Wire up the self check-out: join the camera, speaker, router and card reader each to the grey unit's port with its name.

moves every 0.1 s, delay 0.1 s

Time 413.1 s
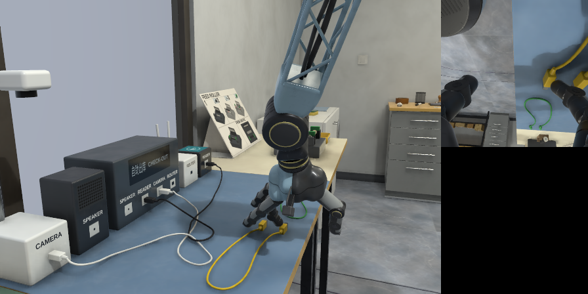C512 R547582448524588541410504544104t500436676i530625657m500563678r470625656e563424364

R504501498m500498500
R504502498m500497501
R504501498
R504501498m500496501
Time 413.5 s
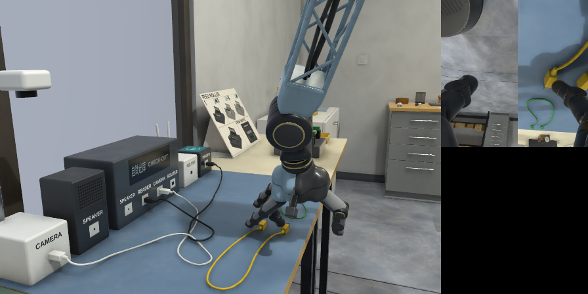C512 R549582447524588541410504544105t500436676i530625657m500564678r470625656e563424364

R504501498m500494501
R504501498
R505501498m500494501
R504500498
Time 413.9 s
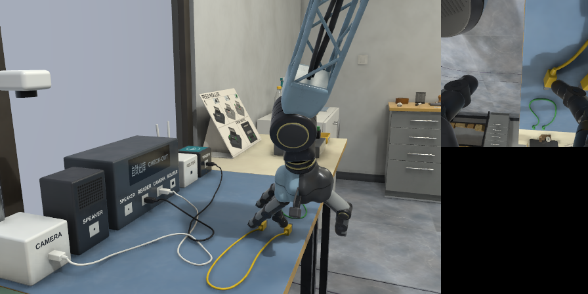C512 R550582446524588541410504544104t500436676i530625657m500563678r470625656e564423363

R504500499
R504500499
hold
R502500499m500497500
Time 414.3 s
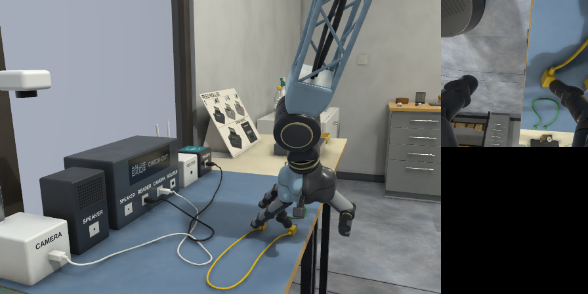C512 R552582446524588541410504544102t500436676i530625657m500561678r470625656e564423363

R502501500
Rm500498500
Rm500499500
hold
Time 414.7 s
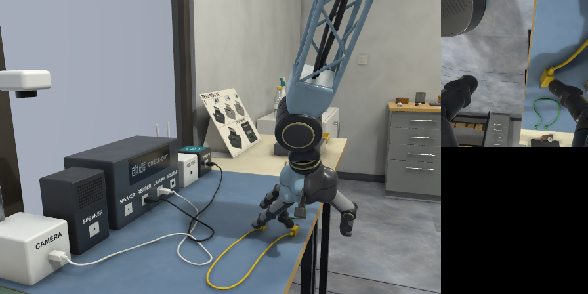C512 R552582445524588541410504544101t500436676i530625657m500560678r470625656e564423363

Rm500500499
R500499500t500498500m500503500
R499496501t500494500m500508500
R499493501t500491500m500513500
R499492501t500489500m500513500
R501494499499501502500t500488500m500511500
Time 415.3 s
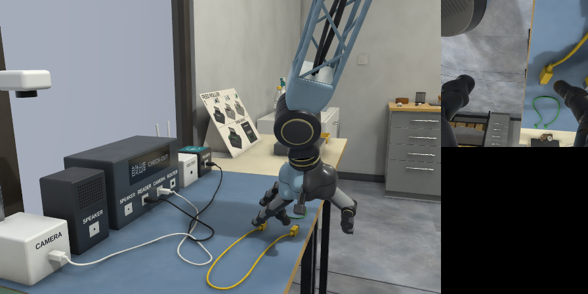C512 R552580446524588540410505544120t500428676i530625657m500572678r470625656e566421363

R504498498499501505500t500489500m500510500
R508500497498501509500t500489500m500510500
R511501495498500512500t500487500m500511500
R512501494497501513500t500489500m500509500
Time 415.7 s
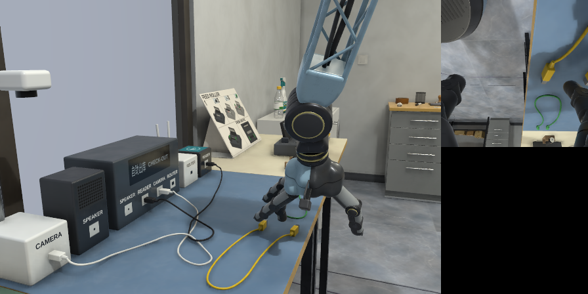C512 R554579444515591538411496545148t500414676i530625657m500585678r470625656e569415367

R511502493497501513500
R509504494497501512500
R509507495497500512500
R509509496497500511500
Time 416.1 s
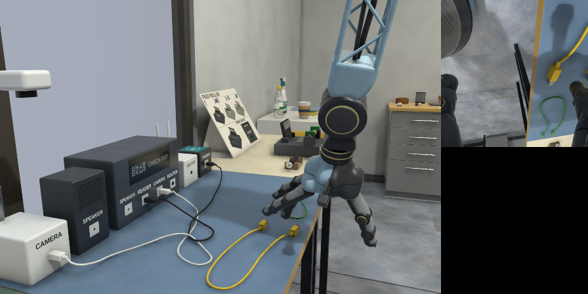C512 R558581442499594535413483546153t500407676i530625657m500591678r470625656e572409377

R508510496497501510500
R506508497498501507500
R503505498498500504500
R500502499499500502500
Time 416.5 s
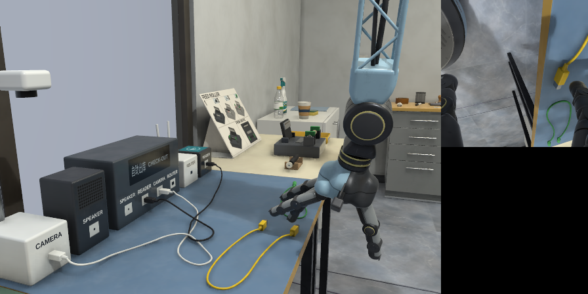C512 R560584440490594532415475547153t500407676i530625657m500591678r470625656e571408386

hold
hold
hold
hold
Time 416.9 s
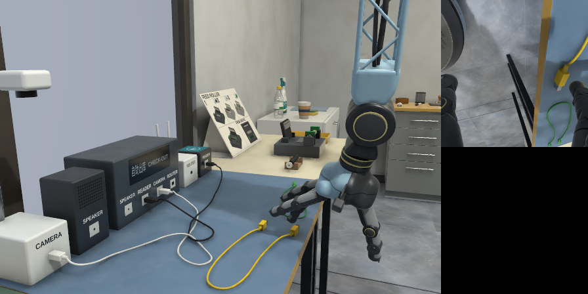C512 R560584440489594532416474547153t500407676i530625657m500591678r470625656e571408387

R500501500
Re495500504
Re491499505
Re488499505
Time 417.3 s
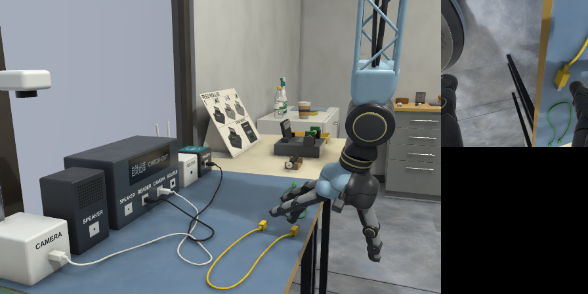C512 R560585440489594532416474548153t500407676i530625657m500591678r470625656e569408388

R501501500e485500505
Re483499506
Re481500506
Re480500507
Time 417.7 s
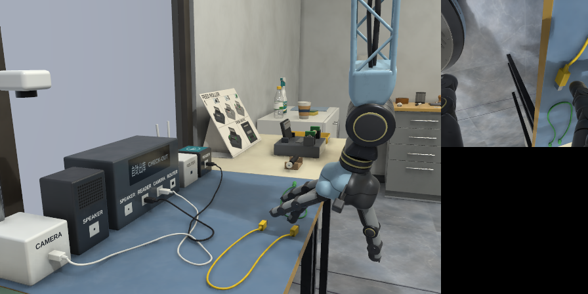C512 R560585440489594532416474547153t500407676i530625657m500591678r470625656e563408390

Re480500507
Re481500507
Re482500506
Re483500506
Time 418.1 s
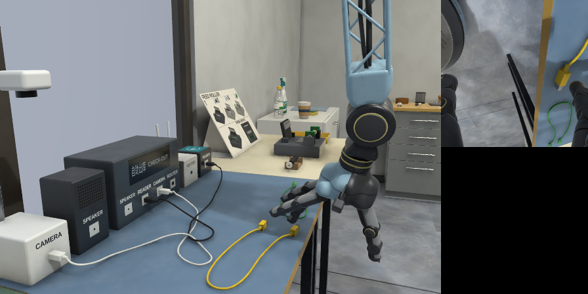C512 R560585440489594532416474547153t500407676i530625657m500591678r470625656e555408391

Re485500505
Re488500504
R500499500e491500503
Re493499503
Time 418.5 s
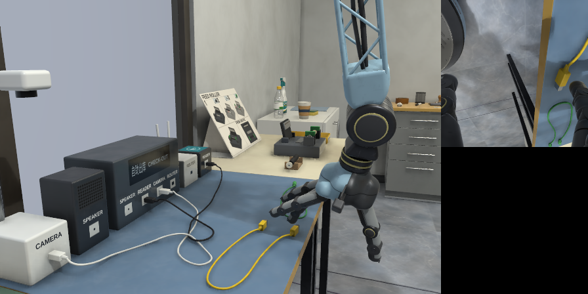C512 R560585440490594532416474547153t500407676i530625657m500591678r470625656e550408393

hold
hold
hold
R500499500
hold
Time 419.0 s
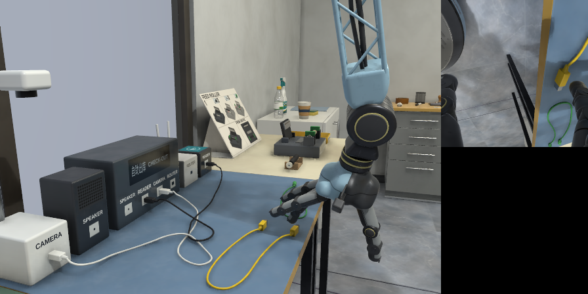C512 R560585440489594532416474547153t500407676i530625657m500591678r470625656e549408393

hold
R501500500
R502502500
R503503499500500501500
R503504499
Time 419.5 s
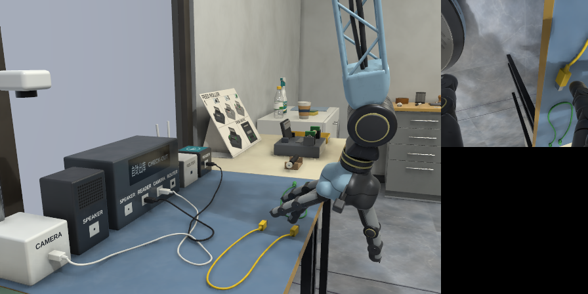C512 R561585440489594532416474547153t500407676i530625657m500591678r470625656e548409394

R503504500500500502500
R502504500
R501504500
R500504499
